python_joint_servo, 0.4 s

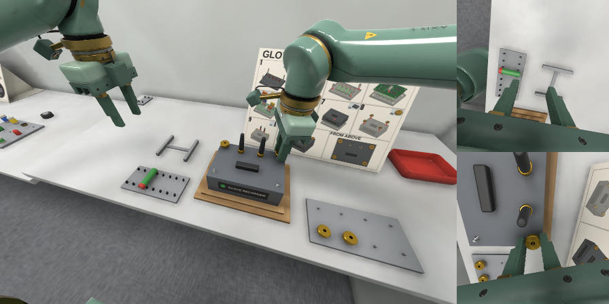R joints 132 15 -105 91 -97 99 -63, 536 -32 914, 0 0 -100, 97 24 0, 23. L joints 136 66 -92 108 162 -139 8, 479 342 992, 0 0 -100, 100 0 0, 45. Torso joints 154. Base. Camera 235 22 1186, 68 19 -70, 27 -96 0
right.servo_j([2.312, 0.261, -1.825, 1.580, -1.690, 1.726, -1.100])
right.gripper.move(0.023)
left.servo_j([2.382, 1.148, -1.611, 1.890, 2.830, -2.426, 0.147])
left.gripper.move(0.045)
torso.move(0.154)
base.move(0.000, 0.000, 0.000)

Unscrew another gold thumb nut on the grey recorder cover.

right.servo_j([2.324, 0.258, -1.841, 1.579, -1.669, 1.713, -1.742])
right.gripper.move(0.020)
